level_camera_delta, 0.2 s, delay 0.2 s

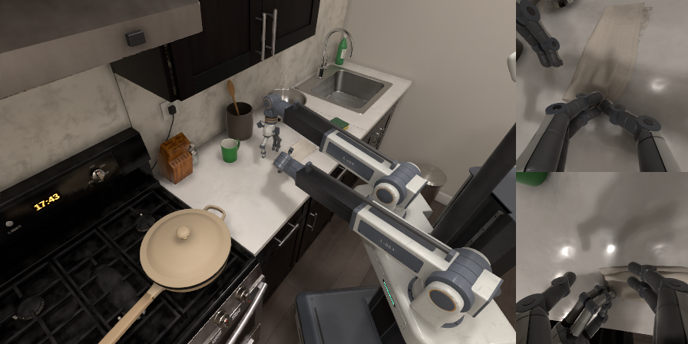R 76 885 1063, 0 97 -23, 64 17 75, 73, tips 0 -46 146, 12 44 147, -12 44 147. L 143 933 1008, 10 73 68, 86 27 -43, 0, tips 0 5 142, 12 -7 145, -12 -8 145. Camera 952, 2 69 72, 100 -2 0

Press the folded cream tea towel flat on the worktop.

R500500500500500500501t500500500i500500500m500501500 L507500497488501477537t500521503i500481502m500479502
